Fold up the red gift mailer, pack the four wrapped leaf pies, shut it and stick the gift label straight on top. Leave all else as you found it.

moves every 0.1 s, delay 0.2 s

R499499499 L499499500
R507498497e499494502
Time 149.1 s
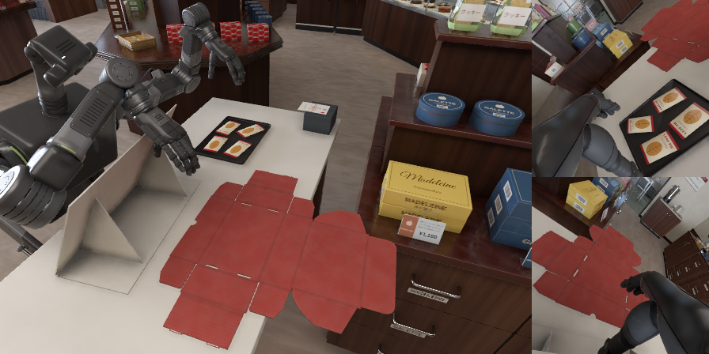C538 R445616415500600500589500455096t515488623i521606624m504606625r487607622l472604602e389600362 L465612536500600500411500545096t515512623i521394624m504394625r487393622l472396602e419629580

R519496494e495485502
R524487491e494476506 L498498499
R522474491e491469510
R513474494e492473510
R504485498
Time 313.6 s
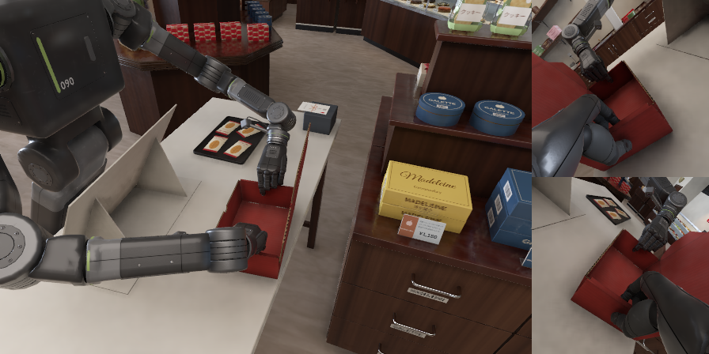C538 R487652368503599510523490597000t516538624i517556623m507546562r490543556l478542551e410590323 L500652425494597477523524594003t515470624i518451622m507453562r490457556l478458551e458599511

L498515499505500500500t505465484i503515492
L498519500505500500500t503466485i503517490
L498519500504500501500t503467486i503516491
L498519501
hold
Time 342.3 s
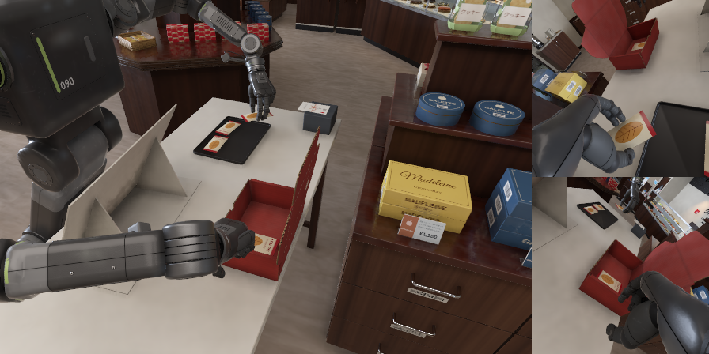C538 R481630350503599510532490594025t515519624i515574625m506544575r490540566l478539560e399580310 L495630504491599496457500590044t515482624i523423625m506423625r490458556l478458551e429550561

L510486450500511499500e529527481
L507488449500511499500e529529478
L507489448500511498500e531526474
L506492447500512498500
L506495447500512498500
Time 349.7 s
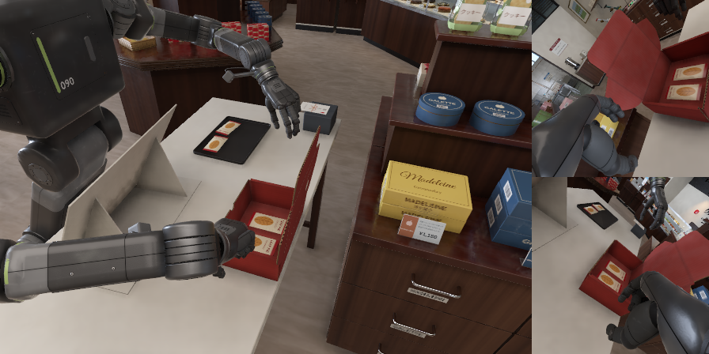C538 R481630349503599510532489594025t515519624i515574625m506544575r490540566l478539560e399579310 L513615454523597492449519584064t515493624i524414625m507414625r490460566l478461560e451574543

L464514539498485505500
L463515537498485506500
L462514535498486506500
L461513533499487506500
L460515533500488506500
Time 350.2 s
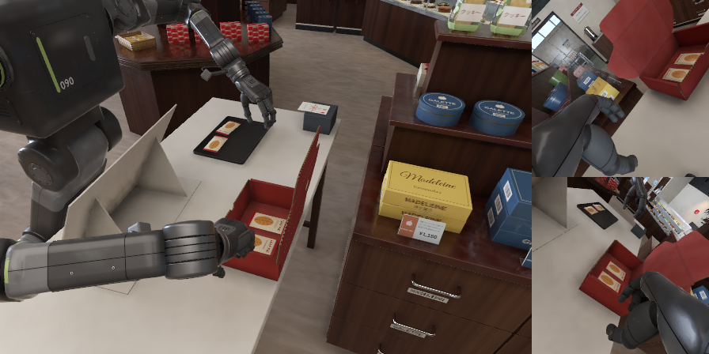C538 R481630350503599510532489594025t515519624i515574625m506544575r490540566l478539560e399579310 L494622476517598493426518565064t515493624i524414625m507414625r490460566l478461560e432557559

L460516532500488506500
L459517532500488506500
L459517531500489506500
L459517531500490506500e482483502
L458518530501490506500
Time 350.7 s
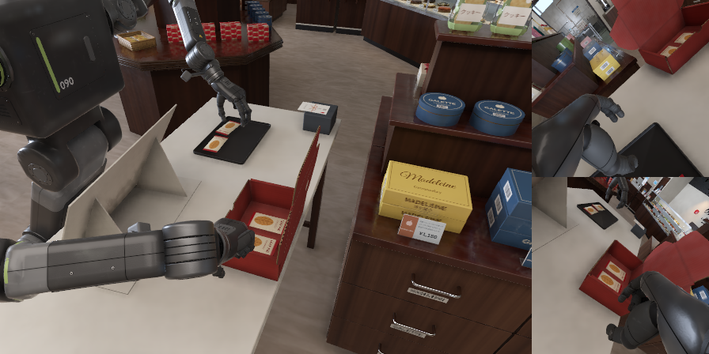C538 R481630349503599510532489594025t515519624i515574625m506544575r490540566l478539560e399579310 L473631494508600495412509547064t515493624i524414625m507414625r490460566l478461560e423536562

L459519528501490506500
L472513519501493505500
L488505508
hold
hold
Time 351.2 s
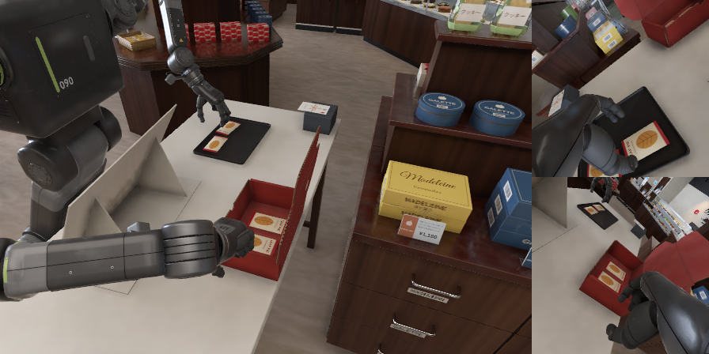C538 R481629350503599510532489594025t515519624i515574625m506544575r490540566l478539560e399579310 L455639507500600496405501532064t515493624i524414625m507414625r490460566l478461560e416530563

hold
hold
L500499499
L501499498
hold
hold
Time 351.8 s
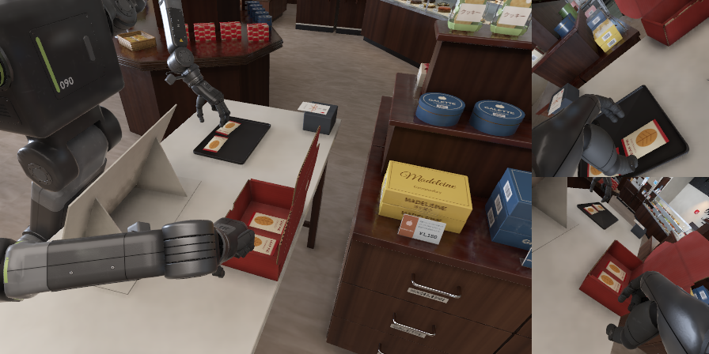C538 R481629350503599510532490594025t515519624i515574625m506544575r490540566l478539560e399579310 L455639507499600497405500533064t515493624i524414625m507414625r490460566l478461560e416530563

hold
L500515499500501500500t500499500i500501500m500501500
L501531498
L502537498500501500500
L502535499
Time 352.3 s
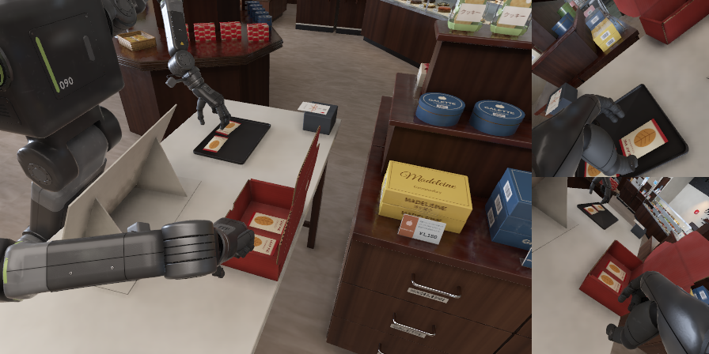C538 R481629349503599510532489594025t515519624i515574625m506544575r490540566l478539560e399579310 L455644507499600497406500533064t515493624i524414625m507414625r490460566l478461560e417532563

L500528499
L499520499
L499513500
L499508500
hold
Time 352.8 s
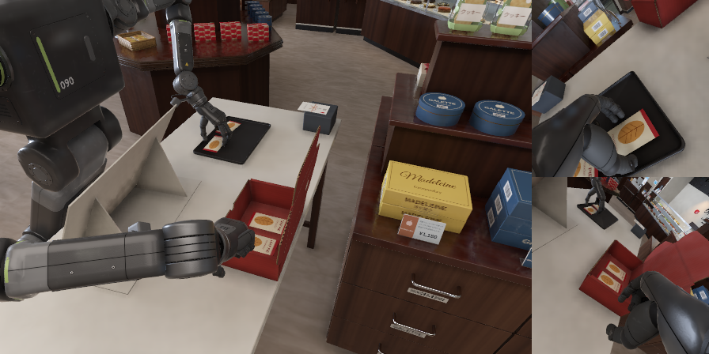C538 R481629350503599510532490594025t515519624i515574625m506544575r490540566l478539560e399579310 L456659507499600497406500534063t515492624i524414625m507414625r490460566l478461560e424547563

L499502499
hold
L499501500500501501500
Lm500499501
hold
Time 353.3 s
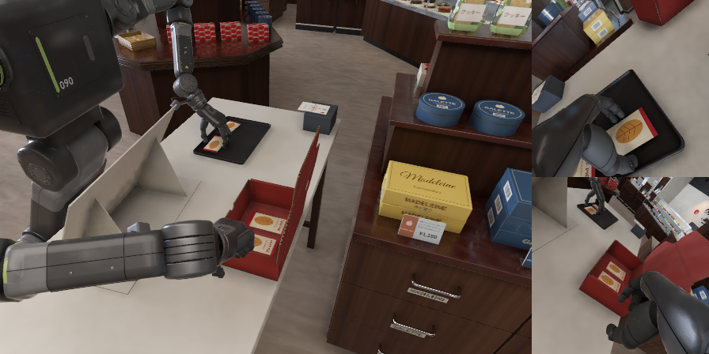C538 R481629349503599510532489594025t515519624i515574625m506544575r490540566l478539560e399579310 L456660507500600497406501534063t515492624i524414625m506415625r490460566l478461560e425549562

Lt500496500i500503500m500502501
Lt500491500i500509500m500508500
Lt500498500i500501500m500501500
Lt500494500i499502500m500504500r500500499l501500499
L499500500t501490500i499504500m500504500r500500497l501500497
Lt501488499i499506500m500506500
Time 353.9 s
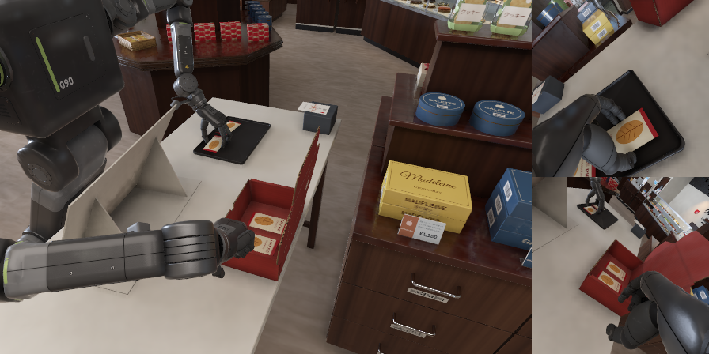C538 R481630349503599510532489594025t515519624i515574625m506544575r490540566l478539560e399579310 L456660507500600497406501535054t515488624i524419625m506419625r490460566l478461560e425549562

Lt500489499i500506500m500506500r500500497l501500497
Lt500489498i500507499m500507499r500500497
Lt500489499i500507499r500500497l500500498
L499499500i499507499m500507499r500500497l500500498
L499493499
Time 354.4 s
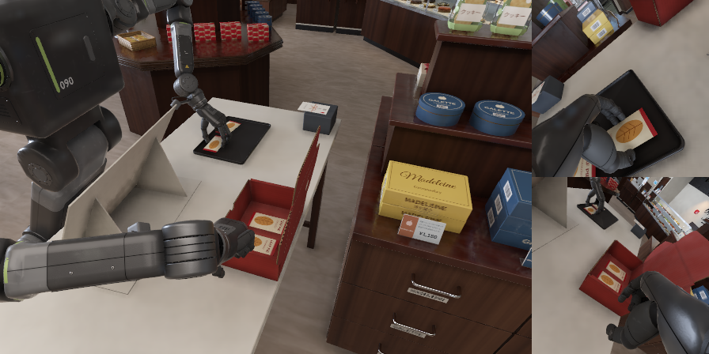C538 R481630350503599510532489594025t515519624i515574625m506544575r490540566l478539560e399579310 L456660507500600497406501535049t515484624i524420626m506420625r490460562l479461556e425549562

L499485499r500499497l500499498
L500476499
L500471500
L499470499t501490498r500499499l500499498
L499472499
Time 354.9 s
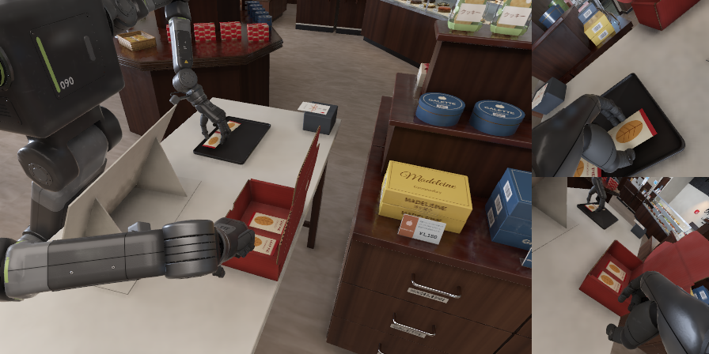C538 R481629350503599510532490594025t515519624i515574625m506544575r490540566l478539560e399579310 L456655507499600497406500535046t515483624i523422625m506422625r490459558l479460553e423544563

L499482499t501488498i500506499m500506499r500499499l500499499
L500493499
hold
Li500506500r499499499
L502498498
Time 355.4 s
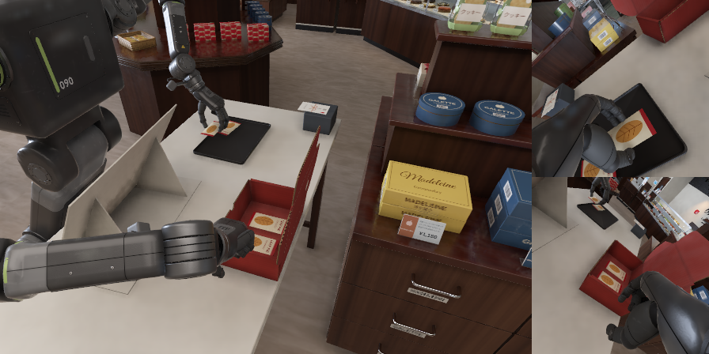C538 R481629350503599510532489594025t515519624i515574625m506544575r490540566l478539560e399579310 L455644506499600497406500535045t515482624i524423625m506423625r490458556l478458551e419535563

L514488486500504500500
L526478472501509500500
L533474463501512499500
L533476461500512499500
L533476462500512500500
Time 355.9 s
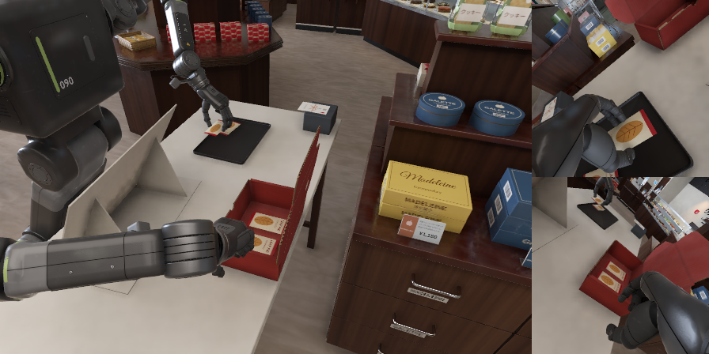C538 R481629350503599510532490594025t515519624i515574625m506544575r490540566l478539560e399579310 L461640501499600498408500540044t515482624i524423626m507423625r490457556l478458551e420535563

L532477463501512500500
L531477461501513499500
L529477459500514499500
L528479458500514499500
L529480456500515499500
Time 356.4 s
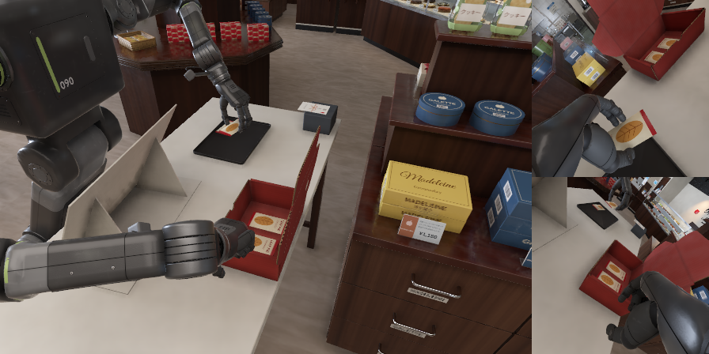C538 R481630350503599510532490594025t515519624i515574625m506544575r490540566l478539560e399579310 L478628480499600499420500560044t515482624i524423626m507423625r490457556l478458551e429549561

L528481455500516499500e538543469
L526482455500517499500e540533464
L524485454501517499500
L522488451501518499500
L518492451500518499500
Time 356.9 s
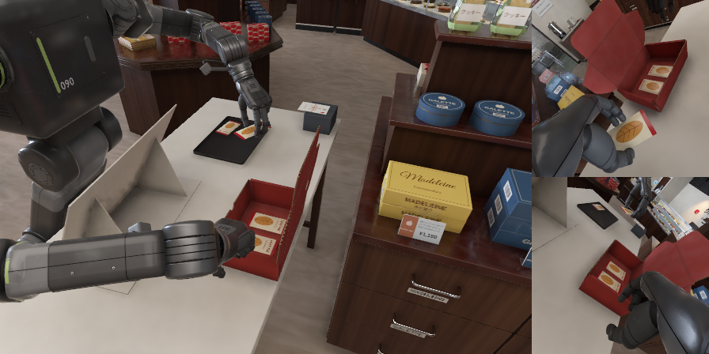C538 R481630349503599510532490594025t515519624i515574625m506544575r490540566l478539560e399579310 L494617454500600499443501582044t515482624i524423626m507423625r490457556l478458551e450576543

R499499500 L515495451500518498500
L512500453500518498500
L509503454500518499500
L505507455500518499500
L501510455500518498500
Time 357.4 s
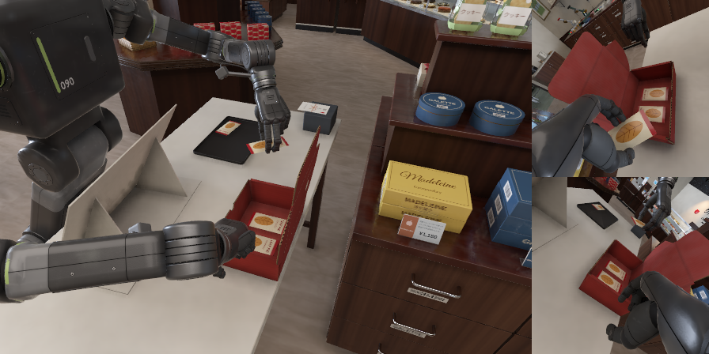C538 R481630349503599510532490594025t515519624i515574625m506544575r490540566l478539560e399579310 L503615430501600500470500595044t515482624i524423626m507423625r490457556l478458551e464582523

L497514457499518498500
L495516457499519499500
L491519459500518499500
L487522461500518499500
L484527462499518498500
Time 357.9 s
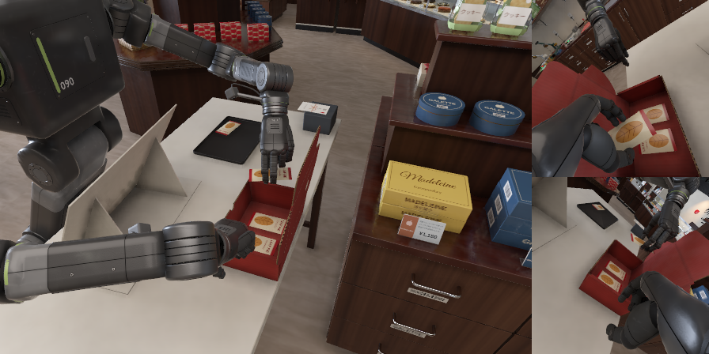C538 R481630349503599510532489594025t515519624i515574625m506544575r490540566l478539560e399579310 L503621406502600500504500600044t515482624i524423626m507423625r490457556l478458551e471585499

L482529465499517498500
L487519479499511499500
L495506494
Lt502489499r500499500
hold
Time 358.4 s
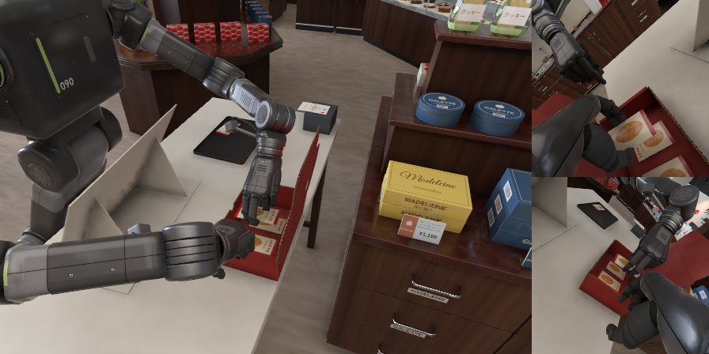C538 R481630349503599510532489594025t515519624i515574625m506544575r490540566l478539560e399579310 L495634387504600499533500594044t515482624i524423626m507423625r490457556l478458551e470589479

hold
hold
hold
L499498502
hold
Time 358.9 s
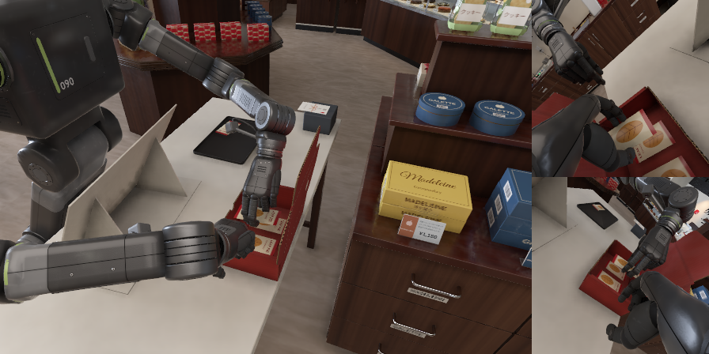C538 R481630349503599510532489594025t515519624i515574625m506544575r490540566l478539560e399579310 L495634388504600498533501594044t516482624i524423626m507423625r490457556l478458551e470590480

hold
hold
L499516500
L500534499
L499544500
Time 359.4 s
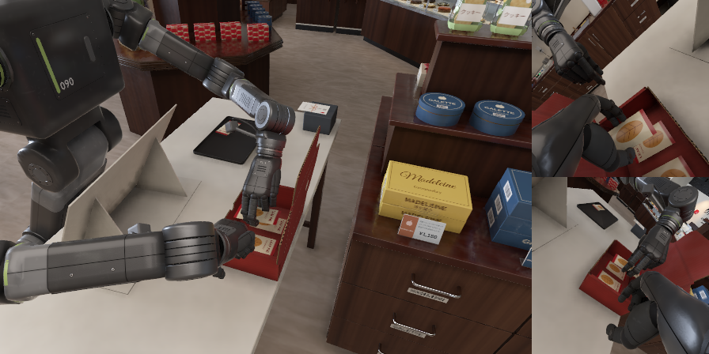C538 R481630349503599510532489594025t515519624i515574625m506544575r490540566l478539560e399579310 L495634388504600498533501594044t516482624i524423626m507423625r490457556l478458551e470590480

L499543501500500500500e492511491
L498535501
L499524501
L499511501t500489498
hold
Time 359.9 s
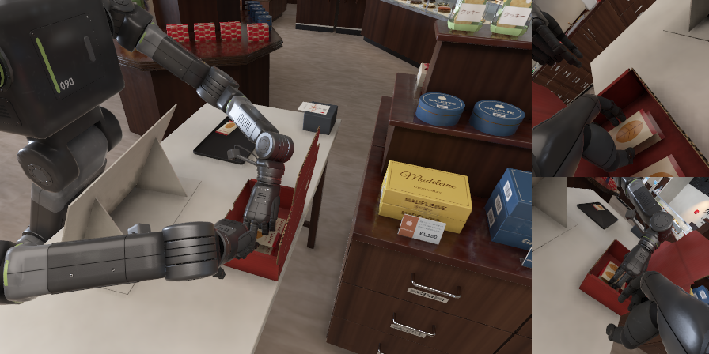C538 R481630349503599510532489594025t515519624i515574625m506544575r490540566l478539560e399579310 L495655387503600498533500594044t516482624i524423626m507423625r490457556l478458551e466596476

L499500501
hold
Lt500492499i499504499m500504499
L499499501t500497500i500501500m500501500
Lt500501500i500499500m500499500
Lt500501500i500499500m500499500
Lt500501500i500498500m500498500
Lt500502500i500498500m500498500
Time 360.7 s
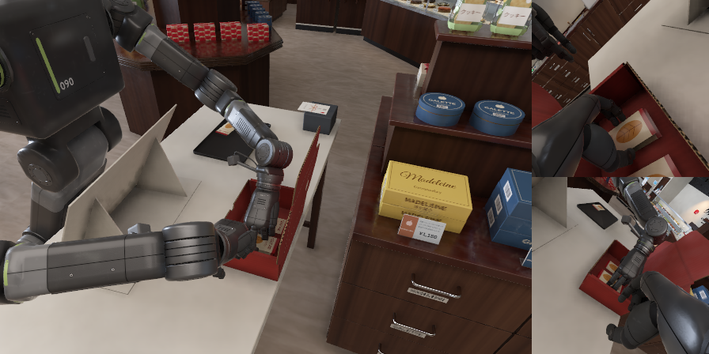C538 R481630349503599510532489594025t515519624i515574625m506544575r490540566l478539560e399579310 L495658387503600498533501594047t515484624i524422625m507422625r490457556l478458551e465597475

Lt500505500i500494500m500494500r500501501l500501501
Lt500509500i500493500m500492500r500500503
L500498501t500506500m500495500r500501504l501502505
Lr500501503l501501504
Lr500503504
Lr500502504l500500502
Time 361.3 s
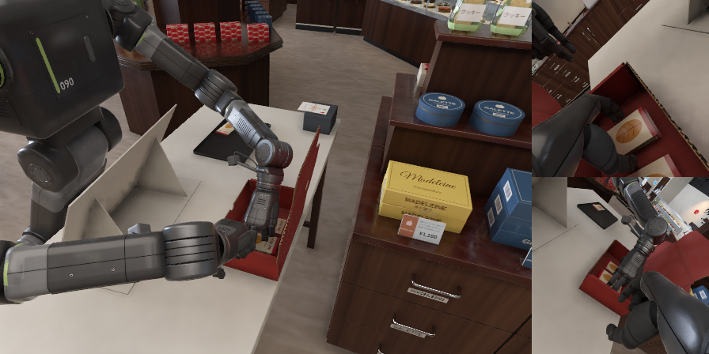C538 R481630349503599510532489594025t515519624i515574625m506544575r490540566l478539560e399579310 L495658387504600498533501594064t515493624i524414625m507414625r490458560l478460554e465597475

L499497500r500502503
L499489500r500500502l500500502
L500479501r500500502
L500470502l500500502
L499466501r500499501
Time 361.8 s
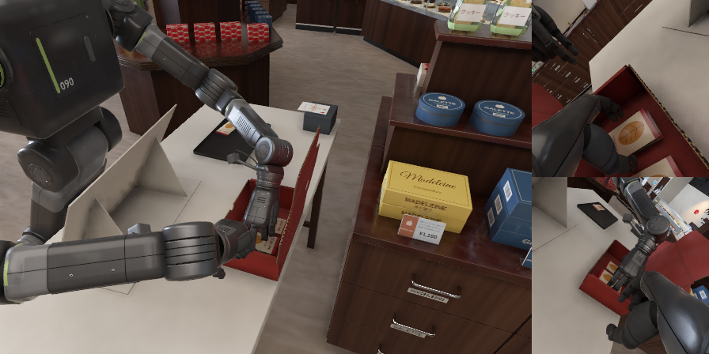C538 R481630349503599510532489594025t515519624i515574625m506544575r490540566l478539560e399579310 L495655387504600498533501594064t515493624i524414625m507414625r490460564l478460558e465596475

L499465501l501500501
L499466504
L499470521500495499500
L499475540500489498500
L497478552499486497500
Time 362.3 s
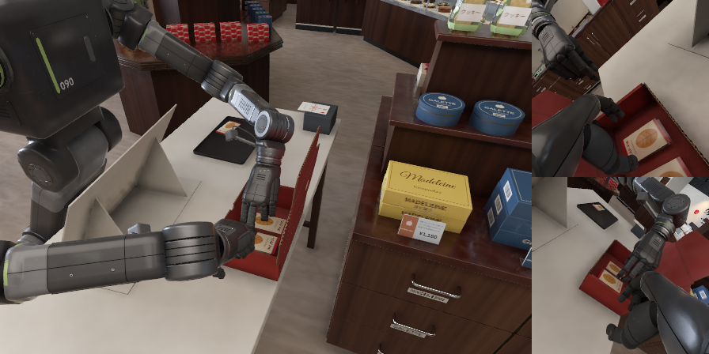C538 R481630349503599510532489594025t515519624i515574625m506544575r490540566l478539560e399579310 L495638388504600498532501595064t515493624i524414625m507414625r490460566l479460559e469591479

L495481554499486497500
L495484552500486497500e489492555
L495486551500486498500
L495488552500486498500
L494489552500487497500
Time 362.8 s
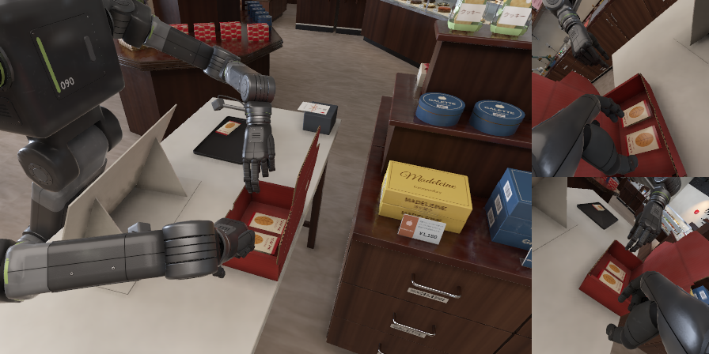C538 R481630349503599510532489594025t515519624i515574625m506544575r490540566l478539560e399579310 L494628415511599499507500600064t515493624i524413625m507414625r490460566l479460559e466589508

L493491553501486497500
L492492553501486497500
L491494553501486497500
L490495553501486497500
L488497552501486498500
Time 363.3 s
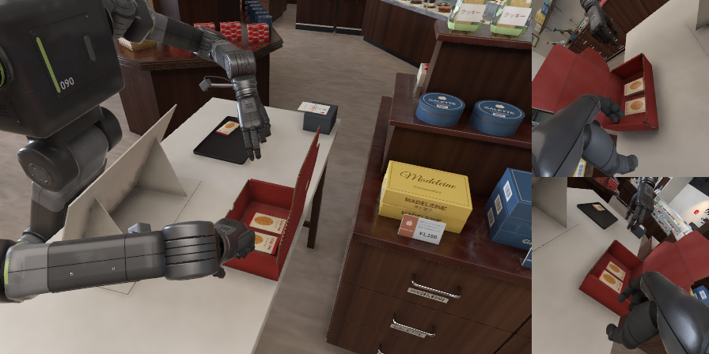C538 R481630349503599510532489594025t515519624i515574625m506544575r490540566l478539560e399579310 L491623446517599503479501598064t515493624i524413625m507414625r490460566l479460559e451579540

L487498552501486498500
L487501552502486497500
L487502552502486497500
L486504553502487497500
L486505552502487498500
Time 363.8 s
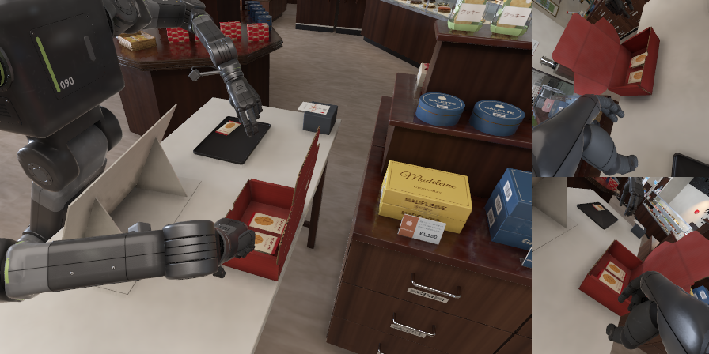C538 R481630350503599510532489594025t515519624i515574625m506544575r490540566l478539560e399579310 L486622471520598509456501590064t515493624i524413625m507414625r490460566l479460559e436562557

L485506552502487498500
L485508551502487498500
L485510548502487498500
L486512547502486498500
L485514547502486498500e472495504
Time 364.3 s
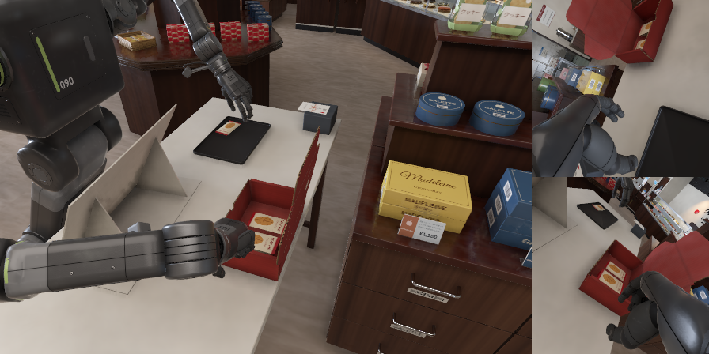C538 R481630349503599510532489594025t515519624i515574625m506544575r490540566l478539560e399579310 L479626499521596517437500577064t515493624i524413625m507414625r490460566l479460559e422533562

L484516549502487498500
L484516548503488498500
L483517547503488499500
L483517547503487499500
L483517544502488499500
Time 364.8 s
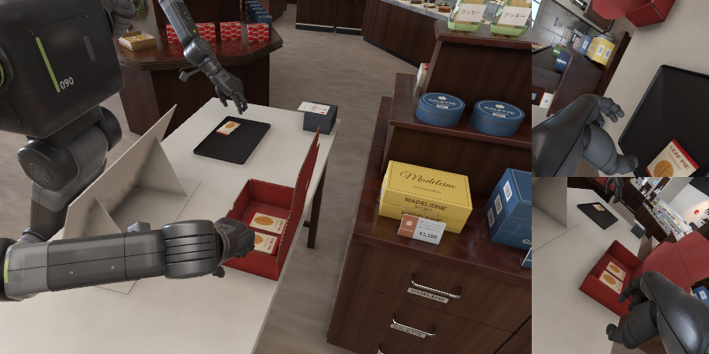C538 R481629350503599510532489594025t515519624i515574625m506544575r490540566l478539560e399579310 L472634525520595525420501560064t515493624i524413625m507414625r490460566l479460559e407530564

L488511528502493499500
hold
L500499500
hold
L501501498499500501500t500498500i500502500m500502500
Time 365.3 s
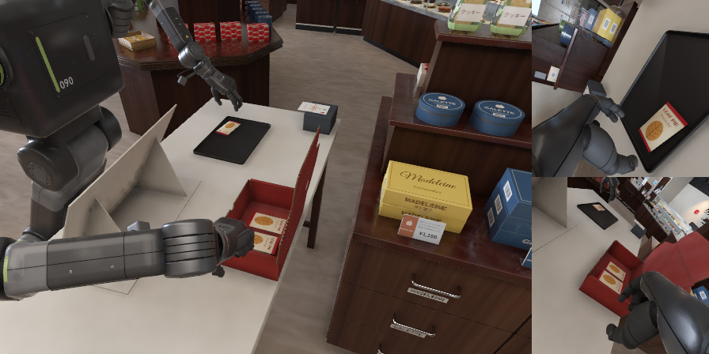C538 R481629350503599510532490594025t515519624i515574625m506544575r490540566l478539560e399579310 L466640541518594530413501549064t515493624i524413625m507414625r490460566l479460559e397533565

L501513496496499503500t500495500
L502527493492499505500t500498500
L502534493490499506500
L502532495490499505500
L500526497494499503500
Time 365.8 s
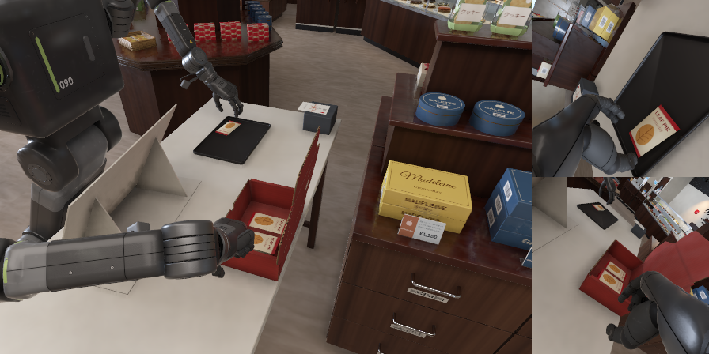C538 R481629350503599510532489594025t515519624i515574625m506544575r490540566l478539560e399579310 L467648539512597522412500548059t515490624i524415625m507416625r490460566l479460559e401537566

L500518498498500501500
L500510497
L501505497
L502503498500500500500
L503502499
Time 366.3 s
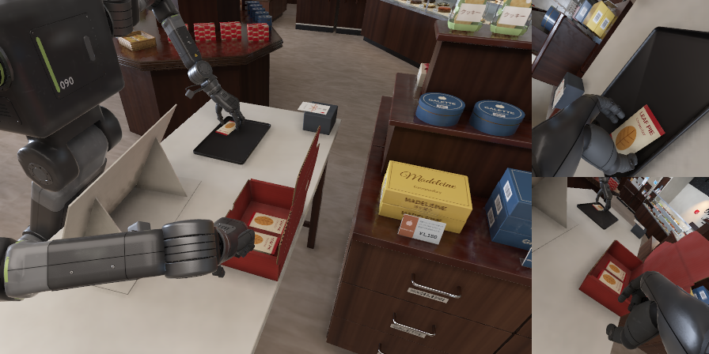C538 R481629350503599510532490594025t515519624i515574625m506544575r490540566l478539560e399579310 L467659537508598515412500547060t515490624i524415625m507416625r490460566l479460559e405547566

L502501499
hold
hold
Lt500498500i500503500m500503500
Lt500492500i500505500m500508500
Lt500495500i500505500m500505500
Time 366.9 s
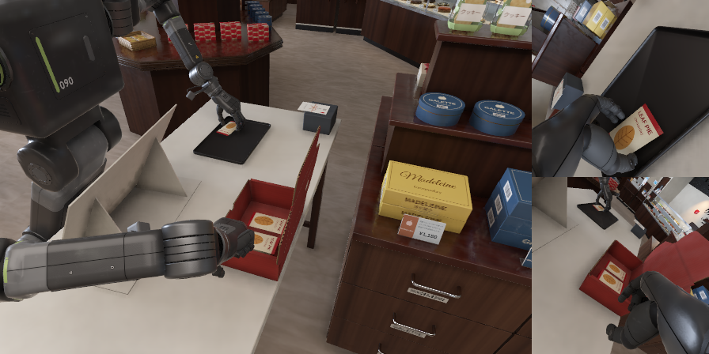C538 R481629350503599510532490594025t515519624i515574625m506544575r490540566l478539560e399579310 L468660537509599515412501548059t515490624i524417625m507416625r490460566l479460559e406548566

L499500500t500501500i500505500m500501500
Li500505500
Li500505500
Li500505500
Lt500495500i500501500m500502500
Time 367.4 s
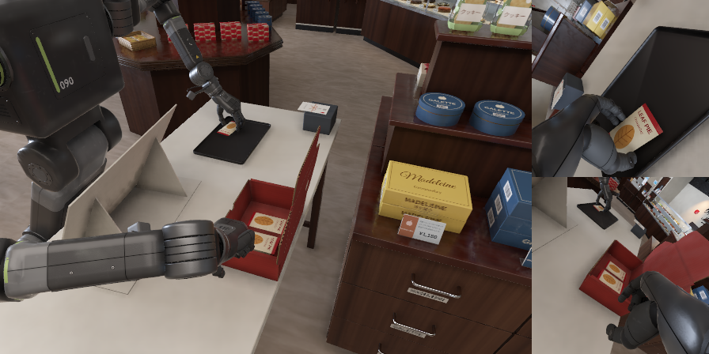C538 R481629350503599510532490594025t515519624i515574625m506544575r490540566l478539560e399579310 L468660537509598515412501548054t515489624i524421625m507420625r490460566l479460559e406548566

Lt500490499i499503499m500504499r500500498l500500498
Lt500487499i499505499m499506499r500500497
Lr500500497l501500497
L500498499t501489499i500507500m500507499r500500497
L500492499i500508500r500500497l501500498
L500484499t500489499r500500497l500500498
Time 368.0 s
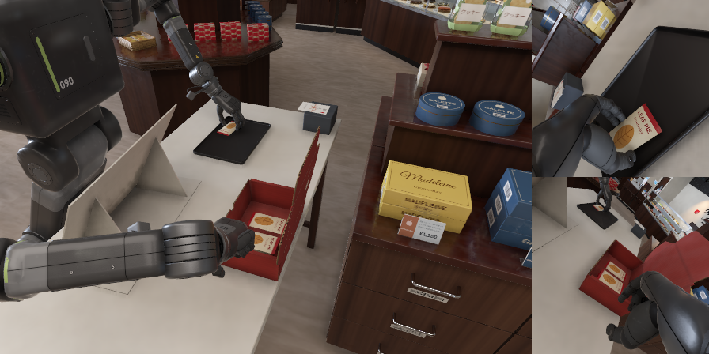C538 R481629350503599510532490594025t515519624i515574625m506544575r490540566l478539560e399579310 L468660537509599515412500547049t515486624i523422625m506421625r490460563l479460557e406548566

L499477499502500499500r500500497l500500498
L499473498504500498500
L499471498506500497500t501489499r500499497l500499498
L500471498506500497500
L500482499
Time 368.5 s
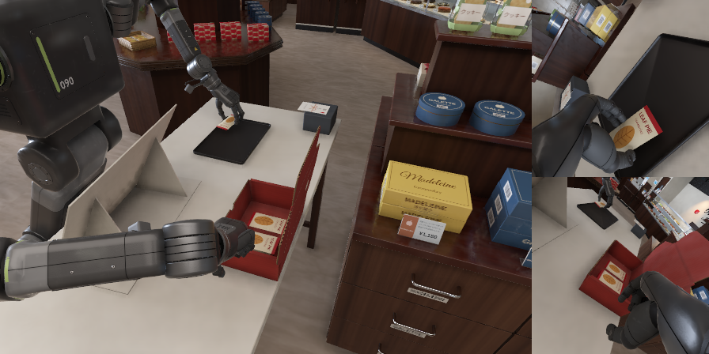C538 R481629350503599510532490594025t515519624i515574625m506544575r490540566l478539560e399579310 L468651537510598518412500547046t515485624i524424626m507424625r490460559l479460554e404541566

L500493499r500499499l500499499
hold
hold
Li499505499r499499499
hold
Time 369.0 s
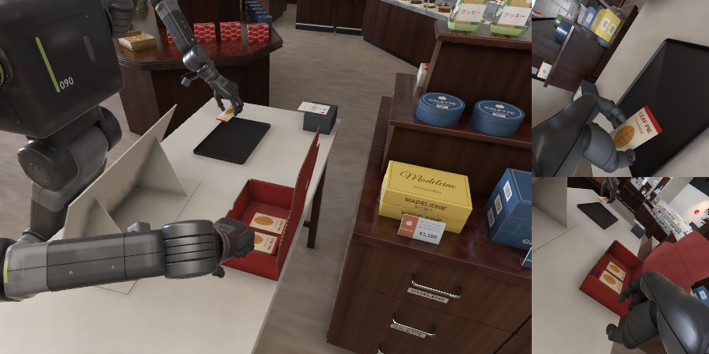C538 R481629350503599510532490594025t515519624i515574625m506544575r490540566l478539560e399579310 L468644537512597523412500547045t515484625i524424626m507424625r490458557l478458551e402535565

L500499498
hold
L500499498
hold
hold
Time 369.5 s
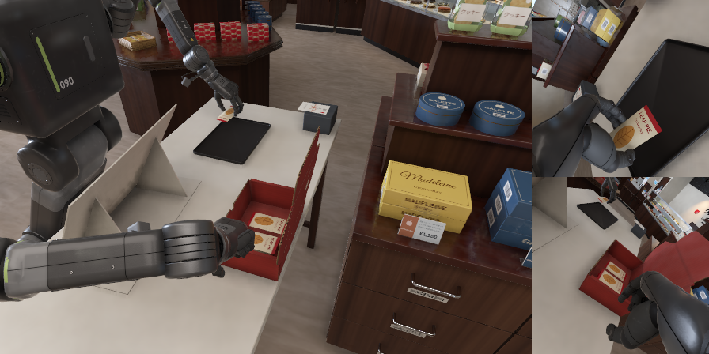C538 R481629350503599510532490594025t515519624i515574625m506544575r490540566l478539560e399579310 L468644536512597523412500547045t515484625i523425625m507424625r490458556l478458551e402535565

hold
L509488481500505500500
L518477463500511501500
L522475453499514501500
L523477451499514501500
L521478451499514500500
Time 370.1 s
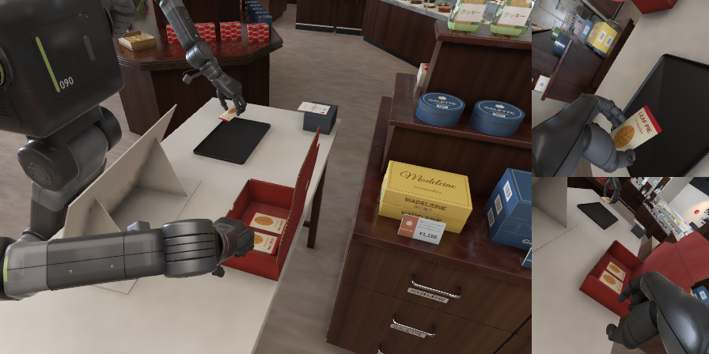C538 R481629350503599510532490594025t515519624i515574625m506544575r490540566l478539560e399579310 L473638527514597521417500556045t515484625i523425625m507424625r490458556l478458551e407532565

L519479451499515500500
L519481453499515500500
L520482453499515501500
L519483451499515501500
L518484448499516500500
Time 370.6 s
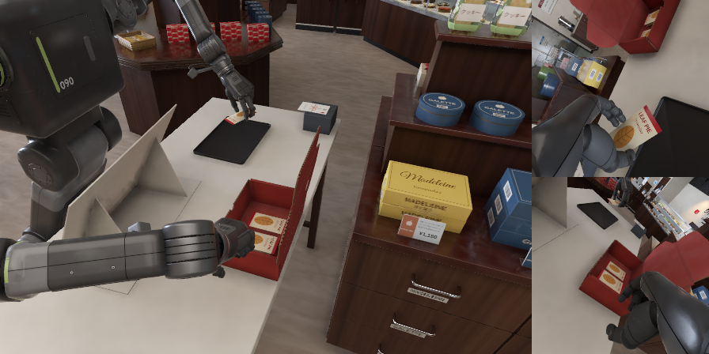C538 R481629350503599510532490594025t515519624i515574625m506544575r490540566l478539560e399579310 L483628501517597515435500576045t515484625i523425625m507424625r490458556l478458551e422532562

L517486448499516500500
L516488449499516500500e521574486
L516491448499517501500e529568475
L515493445499517501500e535560465
L514496445499517501500
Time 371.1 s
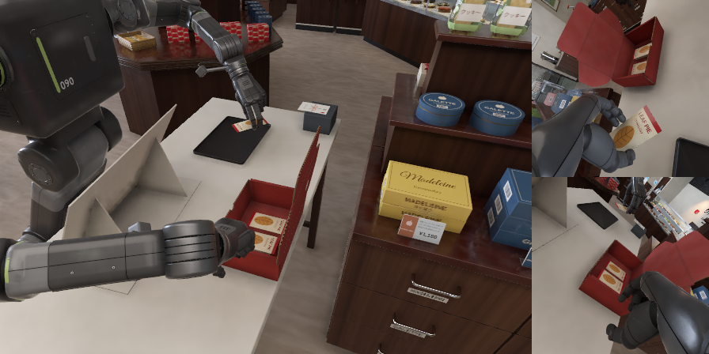C538 R481630350503599510532490594025t515519624i515574625m506544575r490540566l478539560e399580310 L492621473519598509459500591045t515484625i523425625m507424625r490458556l478458551e432561559

L514499444499517500500
L512502445500517500500
L511505446500517501500
L509507448499517501500
L508509448499517501500
